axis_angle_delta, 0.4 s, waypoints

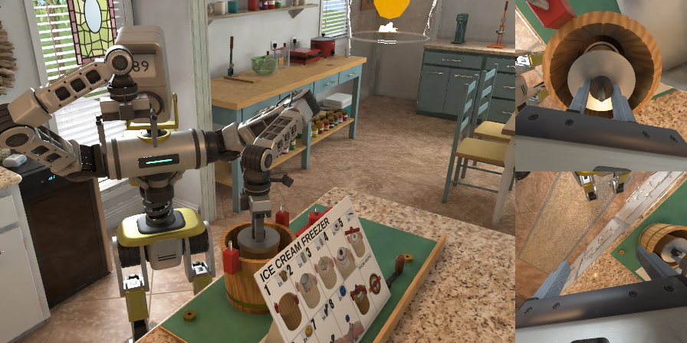R 267 -82 426, 0 0 -100, 0 100 0, 110. L 422 200 204, 0 0 -100, 99 -13 0, 35. Base. Camera 1357 -123 824, -86 30 -41, 33 94 0

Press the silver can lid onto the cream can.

right position: 0.0 0.0 0.0
left position: 0.0 0.0 -0.7; gripper: 2.5
base: 0.0 0.0 0.0
